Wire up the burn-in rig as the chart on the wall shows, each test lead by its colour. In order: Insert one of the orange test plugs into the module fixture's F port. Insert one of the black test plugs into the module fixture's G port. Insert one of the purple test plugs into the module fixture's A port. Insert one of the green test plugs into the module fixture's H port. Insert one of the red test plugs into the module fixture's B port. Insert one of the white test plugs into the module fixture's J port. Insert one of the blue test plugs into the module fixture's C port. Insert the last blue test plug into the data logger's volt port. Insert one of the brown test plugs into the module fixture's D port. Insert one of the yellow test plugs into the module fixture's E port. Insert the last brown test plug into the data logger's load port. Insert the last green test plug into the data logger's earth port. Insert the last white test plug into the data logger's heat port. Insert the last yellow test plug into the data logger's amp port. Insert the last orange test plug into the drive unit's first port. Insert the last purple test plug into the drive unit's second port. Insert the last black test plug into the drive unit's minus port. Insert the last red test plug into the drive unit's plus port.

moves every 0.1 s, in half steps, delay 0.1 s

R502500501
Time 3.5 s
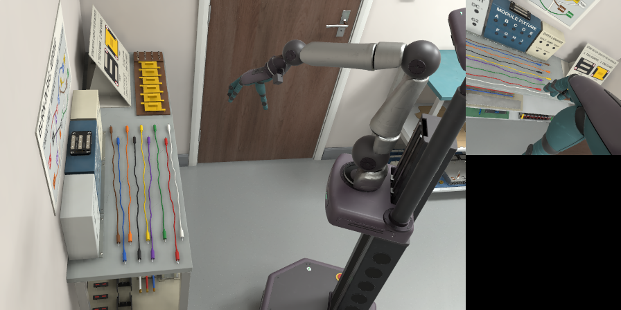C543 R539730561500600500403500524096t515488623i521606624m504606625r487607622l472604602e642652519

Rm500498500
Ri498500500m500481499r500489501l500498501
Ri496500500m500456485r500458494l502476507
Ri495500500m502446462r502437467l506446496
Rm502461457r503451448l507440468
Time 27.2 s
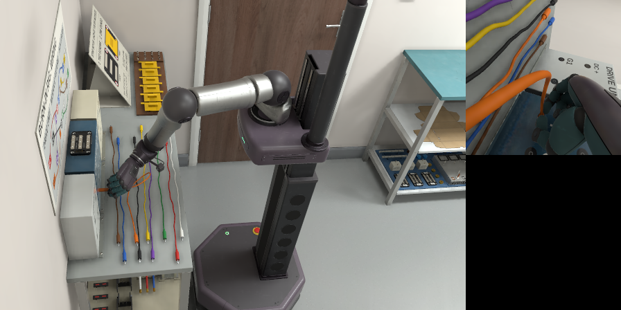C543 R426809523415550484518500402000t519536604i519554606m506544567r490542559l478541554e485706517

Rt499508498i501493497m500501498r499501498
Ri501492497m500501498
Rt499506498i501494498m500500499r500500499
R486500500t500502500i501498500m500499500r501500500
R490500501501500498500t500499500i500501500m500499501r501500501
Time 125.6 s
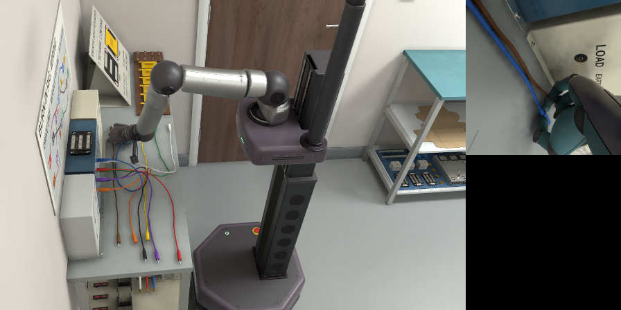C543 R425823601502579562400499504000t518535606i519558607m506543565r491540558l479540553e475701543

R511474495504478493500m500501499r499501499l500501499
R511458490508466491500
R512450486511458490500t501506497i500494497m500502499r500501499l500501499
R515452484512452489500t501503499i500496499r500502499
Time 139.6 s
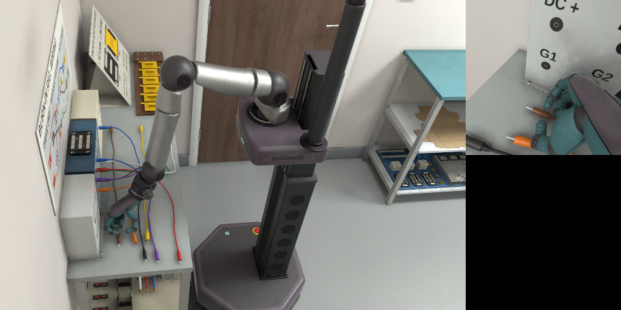C543 R445818485511590459403500475010t517529606i518565607m506544574r490540566l479539560e483688530

R485540497t501507498i501493498m500500498r500500498l500500498
R493528500t500499501i500499501m500500501r500500501l500500501
Rt501504499i501495499m500500498r500501499l501500499
Rt499496502i499504502m500500502r500500502l500500501
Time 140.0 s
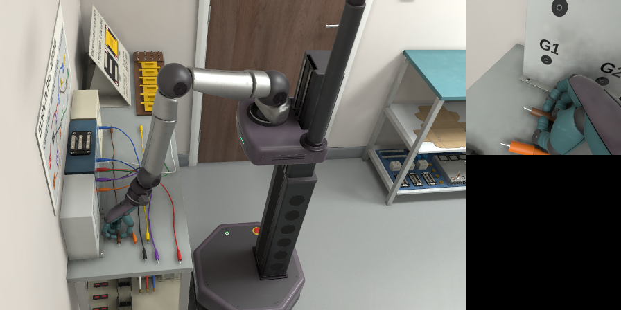C543 R442825484510590459403500476001t518535605i519559606m506543572r490540564l478539558e481694530

Rt499496502i499505502l500500501
Rt499495503i499506503
Ri499505503
Rt499496503
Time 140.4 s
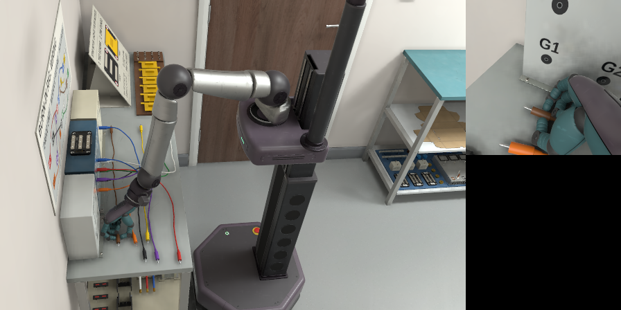C543 R442825484510590458403500476004t518533605i518561607m506543574r490540566l478539559e481695530

R505504503i499505502
Rt499502501i500497501
Rt499503501
Ri500495500
Rt500504500i501495500
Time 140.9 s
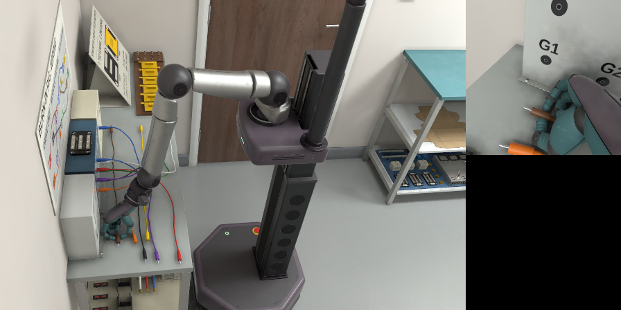C543 R442824484510590458403500476004t518533607i518561608m506543574r490540566l478539559e481695530

Ri501495500
Rt499499499i500499499
Rt499503497i500496497m500500498r500500498l501500499
Rt500507496i501493496m500500497r500500497l501500497
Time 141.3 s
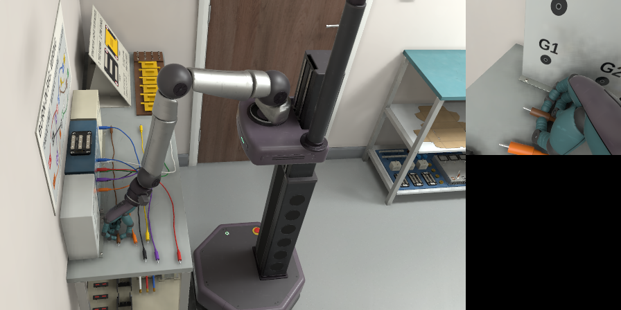C543 R442825484510590459403500476002t518534607i519557608m506543574r490540566l478539559e481695530

Rt500508496i501493496m500500497r500500497
Rt501508497i502492497m500500497r500500497l501500497
Rm500500497r500500497
Ri501492497m500500497r500500497l500500498
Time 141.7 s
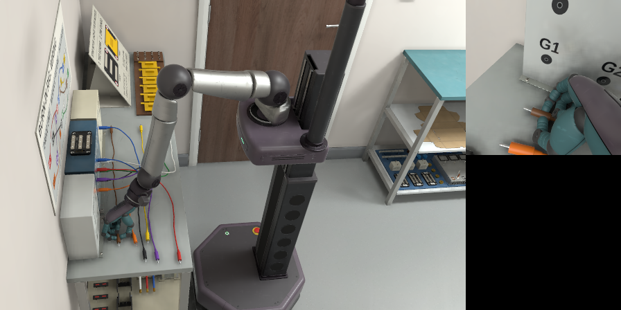C543 R442825484510590459403500476000t518535605i519557606m506543571r490540563l479539557e481695530

Rt500508497m500500497r500500497l500500498
hold
Rm500500497r500501497l500501498
R506500499500502500500
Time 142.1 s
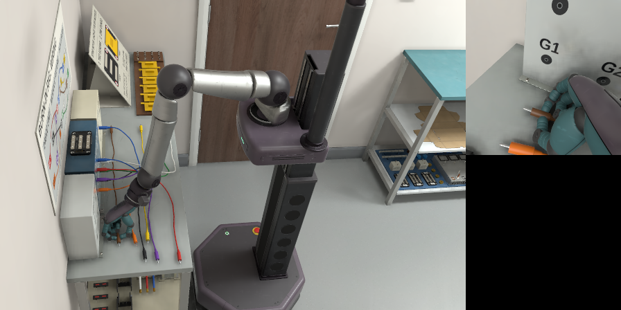C543 R442825484510590459403500476000t518535605i519556607m507544567r491540559l479539554e481695530

R509490487500506500500m500500497
R513474473499512497500m500501498r499501499l500501499
R515446462498524496500
R515422467497534493500t501505498i501495498m500501499r500501499l500501499
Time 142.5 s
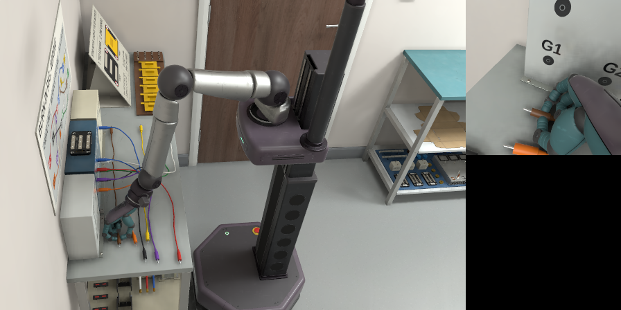C543 R443824482509590458402500479000t518535606i519556607m507544564r490541557l479540552e483694527

R512404486497544493500t501503499i501497499r500502499l500501499
R506396509497550493500i501496498
R500396533496552492500t501505498i501495497
R497400553496554492500t501506497i501494496
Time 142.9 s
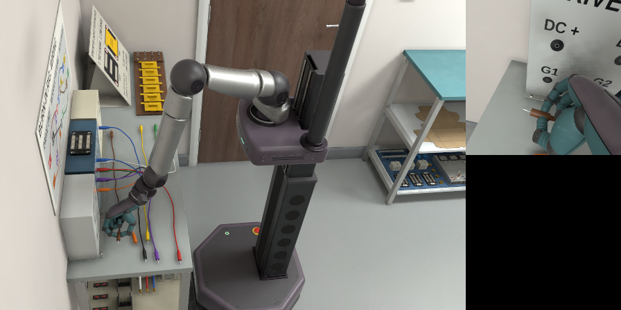C543 R444811478503590456400503499001t518535606i519557608m507545563r490543556l478542551e493681519

R493410569497554491500t501507497i501493496
R491422580497554491500t501508496i501493496
R488436591497554491500t501509496i501492496e562448490
R489448598496554492500e553460489
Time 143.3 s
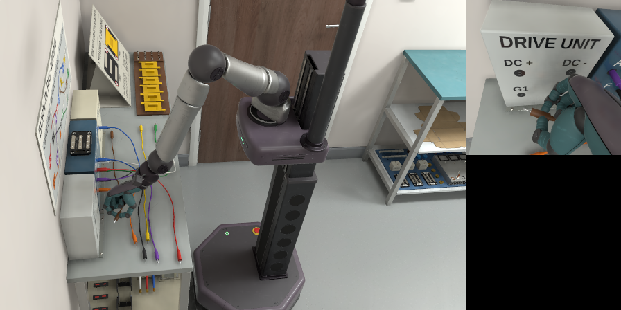C543 R443798486495589454403508524001t518535606i519556608m507545563r490543556l478542551e504668517

R486460605496552492500t501509496i502491495e543472490
R486472613497552491500e531482489
R484482619497554491500
R483490620497554491500t501507497i501493496
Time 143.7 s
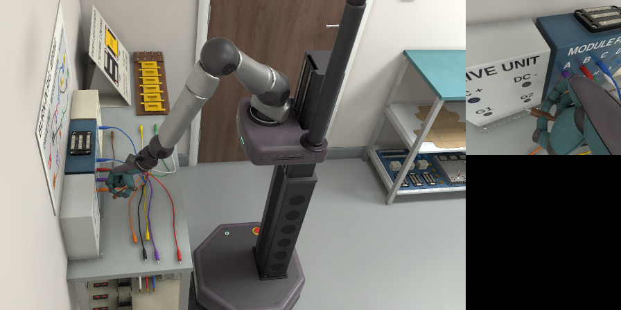C543 R440790500486588454415513551000t518535606i519556608m507545563r490543556l478542551e511663517

R482494622496554492500t500505498i500495497
R484496623496554492500t500504499i500496498
R483498625496554492500
R484498623498552492500t501504498
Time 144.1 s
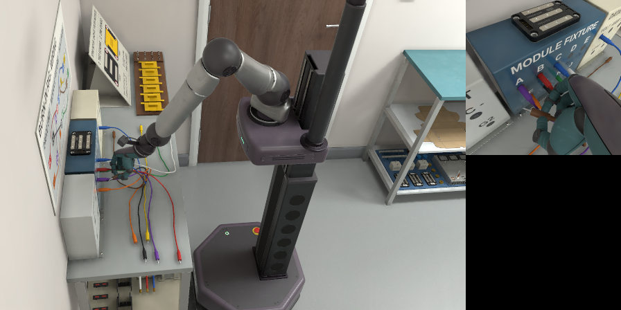C543 R437788521477588458436519575001t518535606i519556608m507545563r490543556l478542551e512663516

R484500619498552492500m500500501l500500501
R481500612497552491500
R474504605496554492500
R466510592496552492500
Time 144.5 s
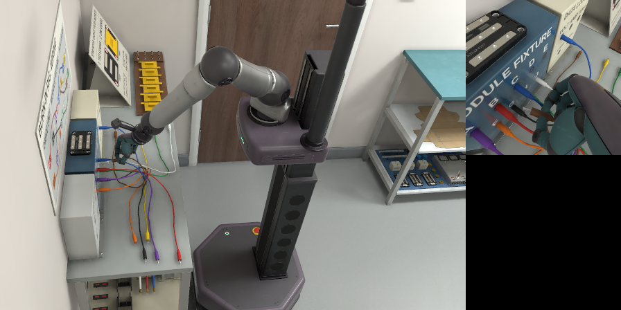C543 R434788540470588464461523589001t518535606i519556608m507545563r490543556l478542551e511668511

R459518566497542493500
R458520539499530494500t500505498r500500501
R471516519499518497500l501500500
R485508509
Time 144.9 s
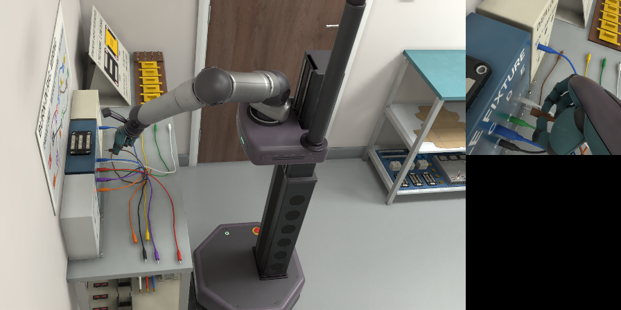C543 R428791552465589470485526595001t518535606i519556608m507545564r490543556l478542552e508680505

hold
hold
hold
hold
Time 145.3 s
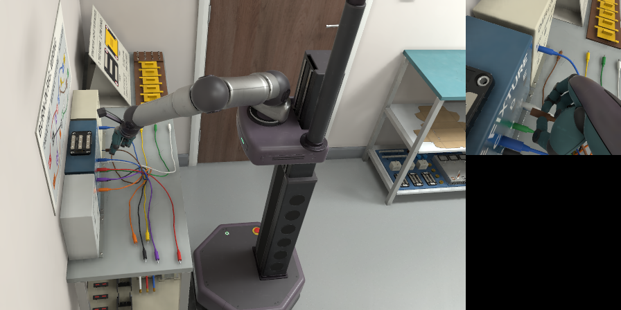C543 R425792553464589471489526596001t518535606i519556608m507545564r490543557l478542552e507684503

R499500502502498501500
R494500501502494501500
R493500500501492503500
R493500500499492502500
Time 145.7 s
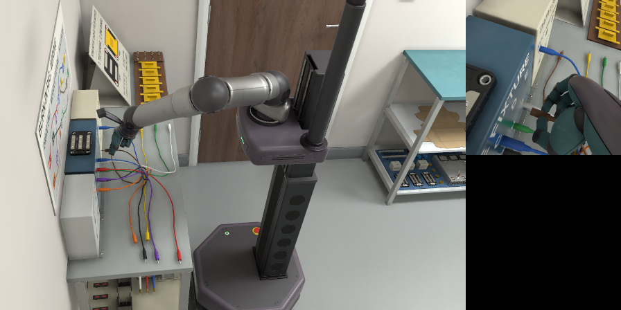C543 R425792553465589472487525596001t518535606i519556608m507545564r490543557l478542552e507684503

R492500502
R490498501
R491498499
R491498499
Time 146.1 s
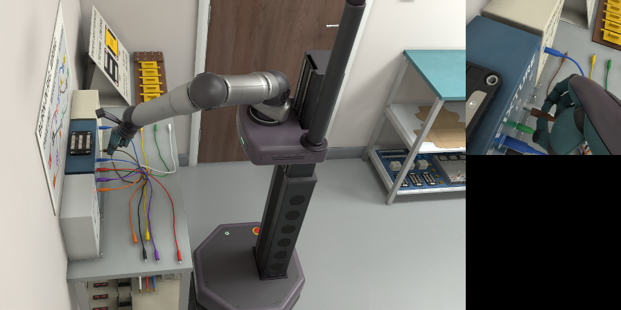C543 R423792552465589470484526595001t518535606i519556608m507545564r490543557l478542552e505683505

R493500500
R494500501
hold
hold
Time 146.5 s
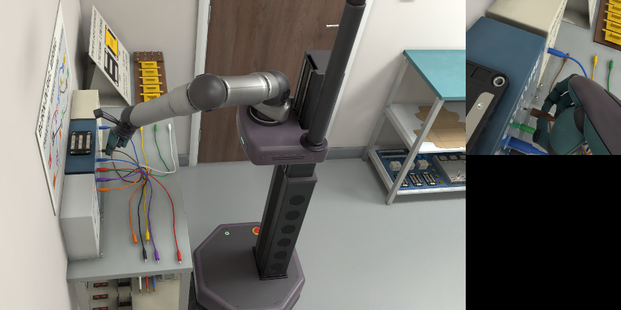C543 R422792552465589470484526595001t518535606i519556608m507545564r490543557l478542552e505684505

hold
R499498502t501506497i501495497
R496498502t502509496i502492496
Rt502510495i502491495
R494498501t502511495i502490495r500500499
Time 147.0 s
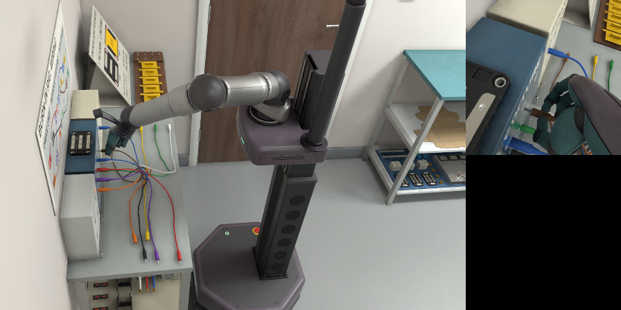C543 R422792552465589470484526595000t518535606i519556608m507545564r490543557l478542552e505684505

R493498500t502513494i502488493m500500499
R489498498t503514492i502486491l500500499
R488496497t503516491i503484490
R487496498t504518489i504483489
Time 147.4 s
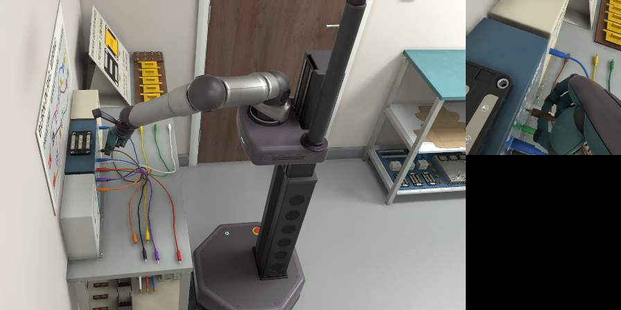C543 R421792552465589470484526595000t517536606i518556608m507545563r490543556l478542551e504685505

R488496500t503520488i504482487
R487496498t504520488
R483496496
R482496495
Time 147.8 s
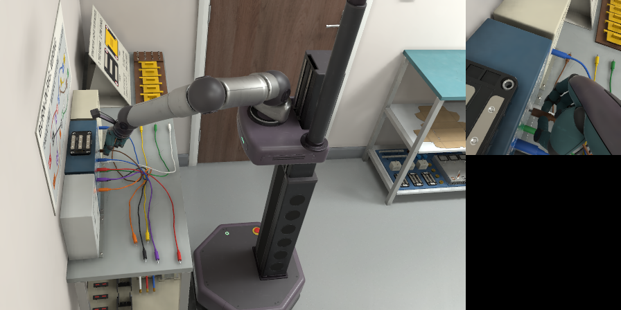C543 R420792551465589470485526595000t517536606i519556608m507545563r490543556l478542551e504686505

R481494497
R479494496
hold
hold
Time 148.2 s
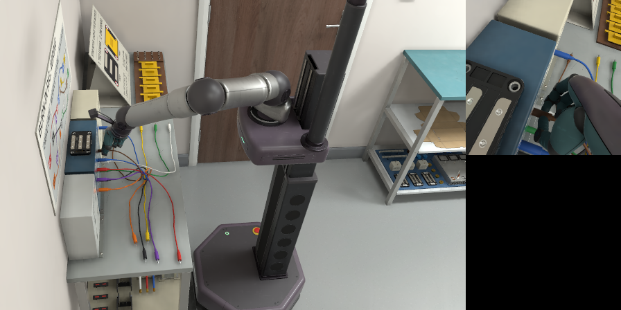C543 R419792551465589470485526595000t517536606i519556608m507545563r490543556l478542551e504687504

hold
R493496500t504515492i503485491
R496498502t501505497i501494497
R498498503t500499500i500501500
R502500504t500497500i500503500
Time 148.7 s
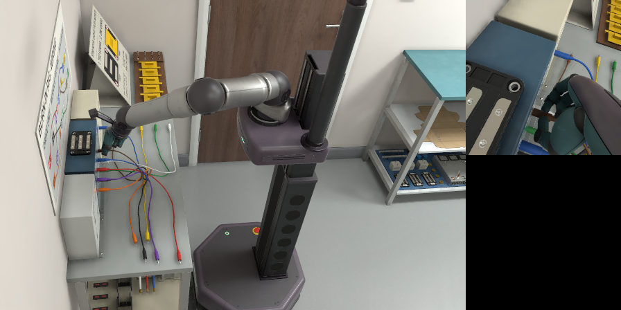C543 R418792551465589470485526595000t516536606i518556608m507545563r490543556l478542551e504687504

Rt500495500i499505500
R508502505t501492500i499509499m500499505r500498503l500498504
R514500507t501493501i499507500m500499506r500498506l500499503
R519498508t501499501i500503500m500500507r500500505l501498505
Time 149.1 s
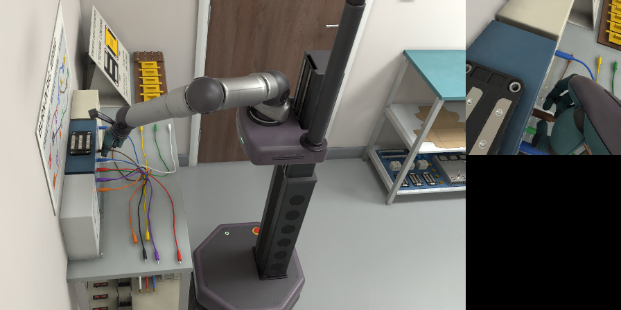C543 R419792551465589470484526595011t517528606i518564608m507544566r490542558l478541553e504686505

R516498505m500500506r500500503l501500503
R511498502m500500505r500500502l500500503
Rr500500502l500500502
Rr500500502
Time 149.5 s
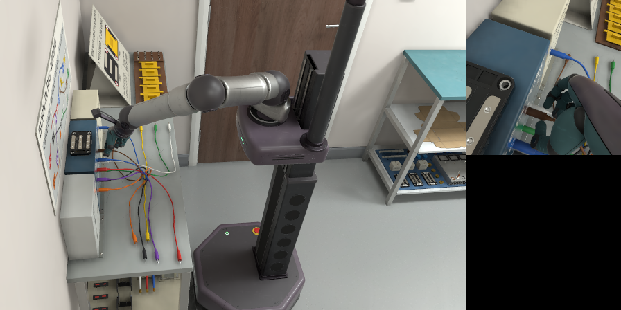C543 R421792552465589470484526595011t517529607i518565608m507544573r490541563l478540557e504685505

Rr500500502l500500501
Rl500500501
R505496503500498500500r500499501
R513482506501492503500r500499501
R524468506501482503500m500500501l501499501
R539458495501470506500
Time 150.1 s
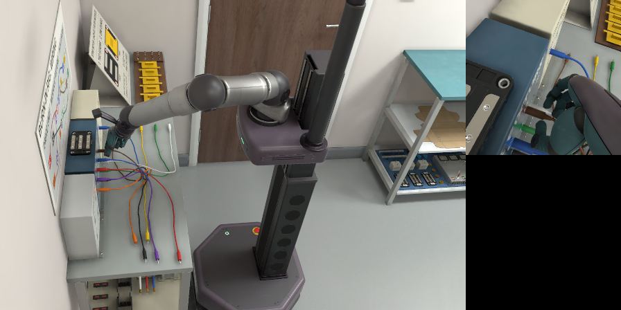C543 R421792552465589470483526595011t517529607i518565608m507544574r490541565l478540559e505683505

R553460477503460507500
R561470451504452508500
R562482431506448509500
R563490415506446509500
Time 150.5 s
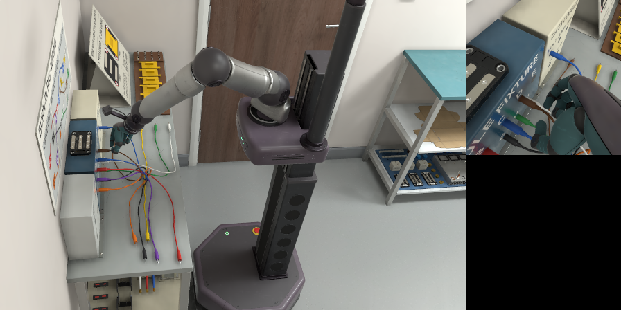C543 R428786549469588465465524591011t517529607i518565608m507544574r490540566l479539560e507667516

R563494407503446509500
R566494402503446509500
R568494401503446509500
R569496399503446509500
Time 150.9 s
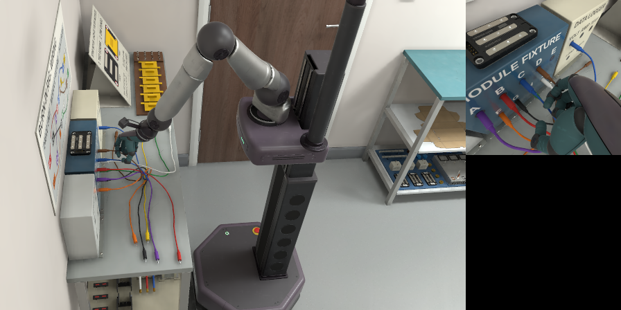C543 R438785535475588460440519578011t517529607i518565608m507544575r490540566l479539560e508657528

R568500401503446509500
R566506402503446509500
R564510406502448508500
R562520409502448508500
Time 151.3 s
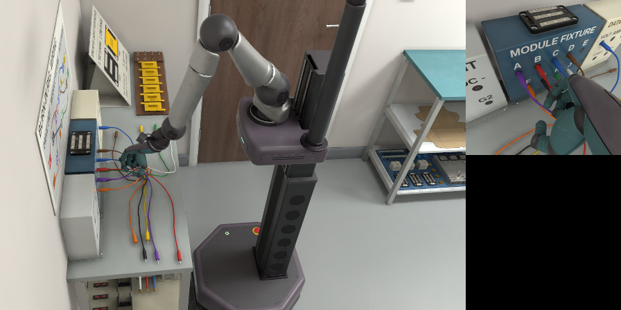C543 R448785521482588456421514560011t517529607i518565608m507544575r490540566l479539560e509654531

R559530414502448508500
R554544421503446509500
R550558428503446509500
R546572434503446509500
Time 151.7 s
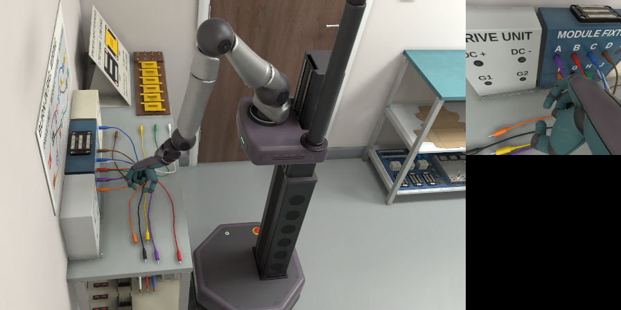C543 R457789506491589455407509536011t517529607i518565608m507544575r490540566l479539560e506657529

R541586441504448508500
R537596448504448508500
R532604454503450507500
R525598466501458506500e452602471
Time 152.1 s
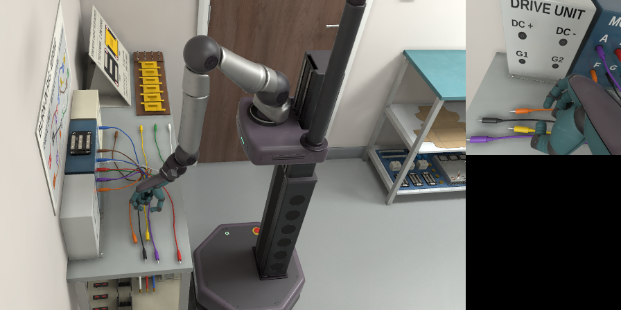C543 R465802494501590456400503504011t517529607i518565608m507544575r490540566l479539560e498669524

R519586479501468506500e463590476
R512558489
hold
hold
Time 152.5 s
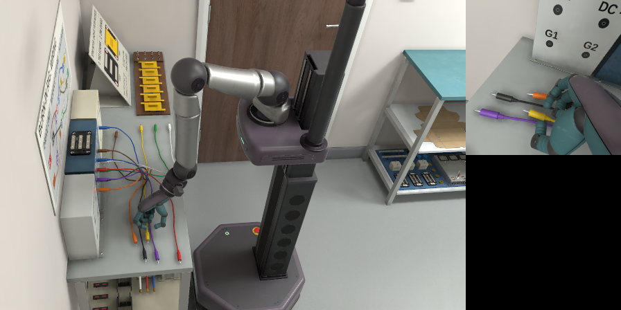C543 R468817490507591458401500484011t517529607i518565608m507544575r490540566l479539560e491684520

hold
hold
hold
R488510500500498500500t500502499i500498499
R479522496t501507497i501493497m500500498r500500498l500501498
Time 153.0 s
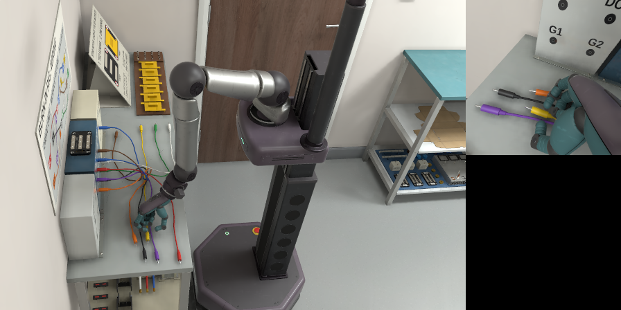C543 R468818489507591458401500483011t517529607i518565608m507544575r490540566l479539560e491685520

R476530496t500503499i500497499m500500499r499500500l500501500
R484532499500498500500t501507497i501494497m500500498r500500498l500500498
R494522501t500499501i500499501m500500501r500500501l500500501
R499512502t501504499i501495499m500500498r500500498l500500499
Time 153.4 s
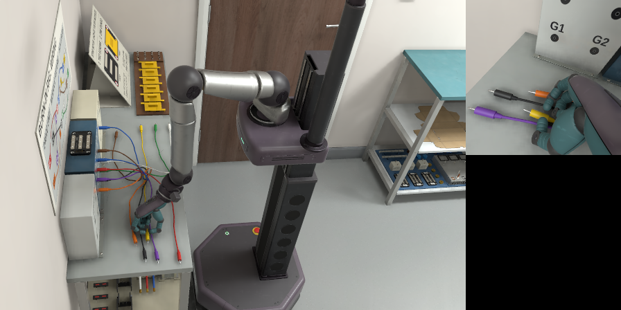C543 R465822489508591459402500482003t518534605i518560606m507544573r490540565l479540559e489689520

Rt499496502i499504503m500500502r500500502l500500501
hold
Rt499496502
hold
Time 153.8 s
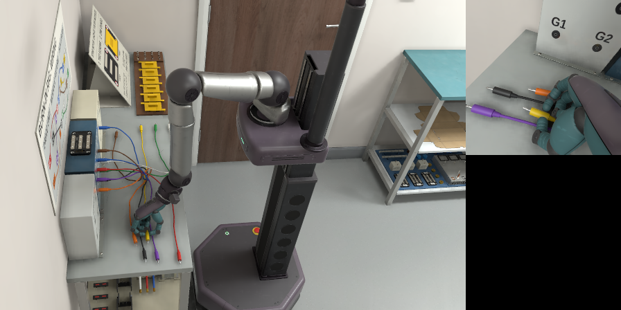C543 R465824489508591459402500481003t518534605i518560607m507544573r490540565l478539559e488691520

Rt500499501i500499500
Rt500504501i501495500
Rt500504500
Ri501495500
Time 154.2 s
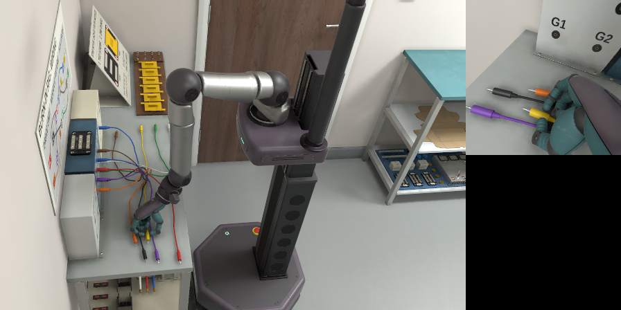C543 R465824489508591459402500481004t518534606i518561608m507544575r490540566l478539559e488691520

Ri500495500
Rt500498499i500499499
Rt500502498i500496497m500500498r500500499
Rt500506497i501494496m500500497r500500497l501500497
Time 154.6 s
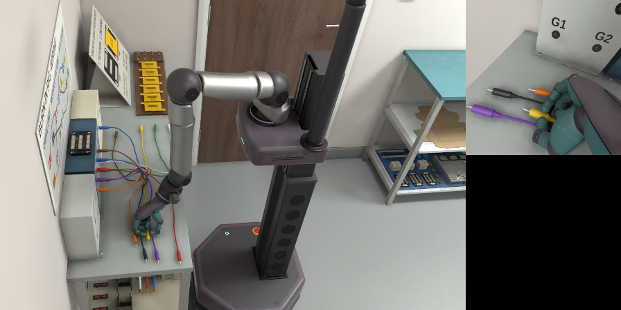C543 R465824489508591459402500481001t518534607i518557608m507544575r490540566l478539559e488691520

Rt500508497i501493497m500500497
R501496503t500506497i501494497m500500497r500500497
R499494502t500504498i501496498m500500497r500500497l501500498
R497492501t500503499i501496498m500500497r500500497l500500498
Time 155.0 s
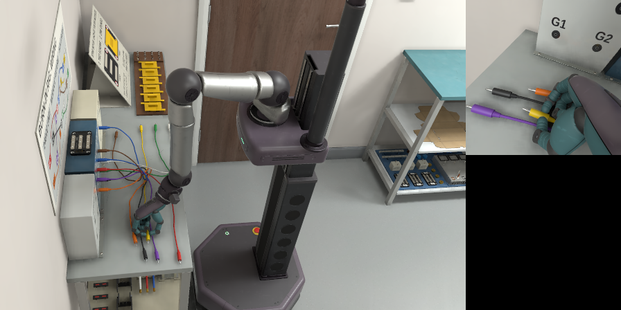C543 R465824489508591459402500481000t518535606i518556608m507544572r490540563l479539557e488691520

R497492501m500500497r500500497l500500498
R496496499m500500497r500501498l500501498
R496502502
R497506501
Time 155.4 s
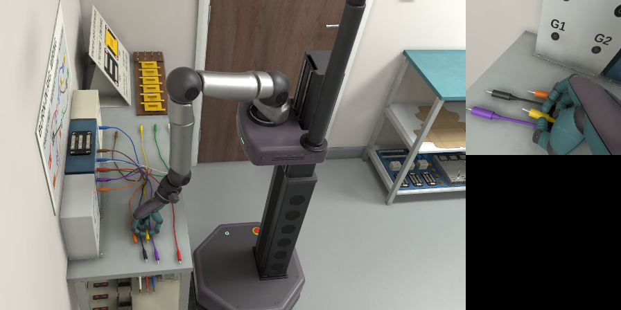C543 R464823488508591459402500481001t518534606i519556608m507544567r490540560l479540554e488690520

R499504502
hold
hold
Rr499501499
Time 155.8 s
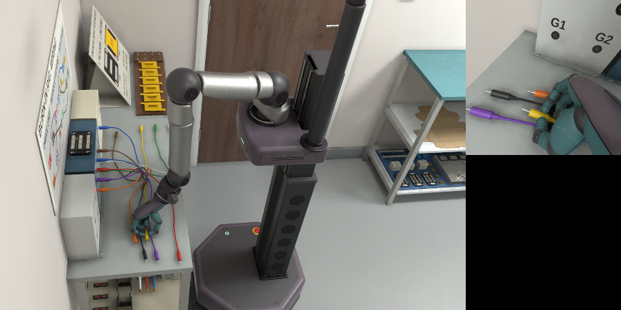C543 R464824488508591459402500481001t518534606i519556608m507544566r490541559l479540553e488691520

Rt500503499i500498499m500500501r499501500l500500501
Rt500500499i500502499m500500504r500500503l501499502
Rt500498500i499505500m499500506l500499505
Rt500497500i499506500m499500503
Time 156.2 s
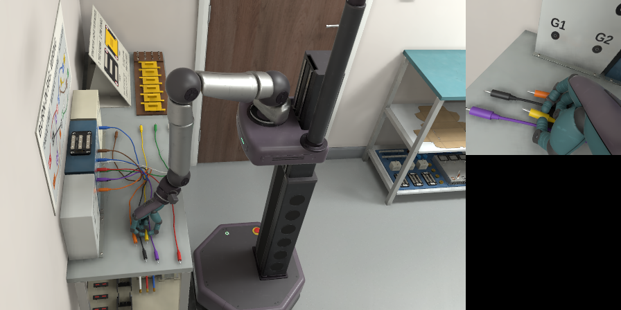C543 R464824488508591459402500481001t518534606i519557608m507544568r490541560l479540554e488691520

Rm500499503r500500502l500500504
Rm500500502r500500502l500500502
Rm500500502r500500502
Rm500501502r500500502
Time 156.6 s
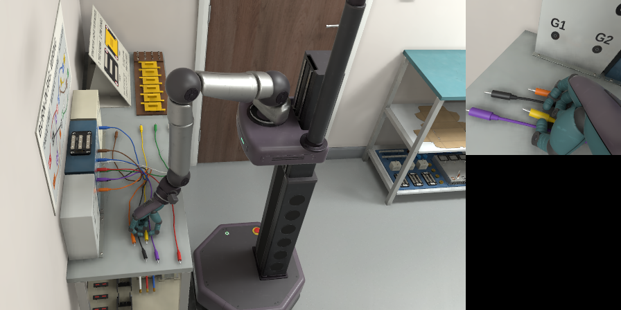C543 R464824488508591459402500481006t518532606i518563608m506543573r490541563l479539559e488691520

hold
Rt500499501m500500501
Rr500499501
hold
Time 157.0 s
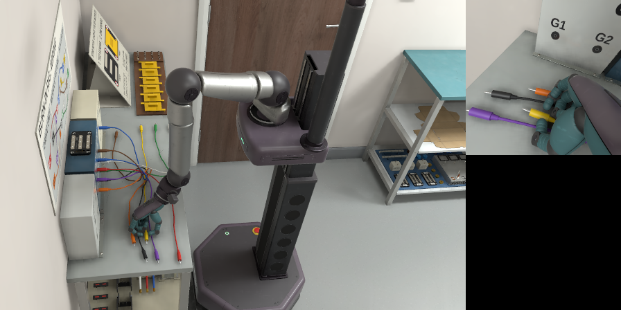C543 R464824488508591459402500481007t518532606i518563608m506544574r490541565l478539559e488691520

hold
R503506502500498500500
R503510502
R503510502500496500500t499499501
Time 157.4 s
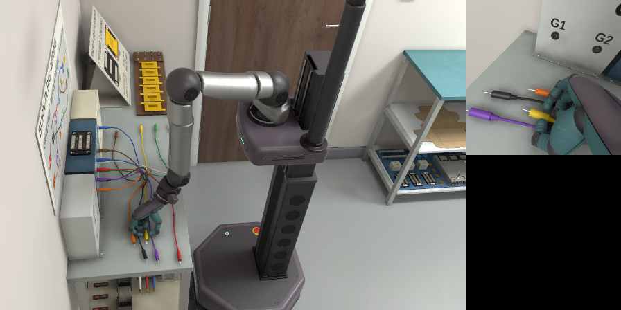C543 R464824488508591459402500481007t518532606i518563608m506543574r490540566l478539559e488691520

hold
Ri500499500
Rt498498502
hold
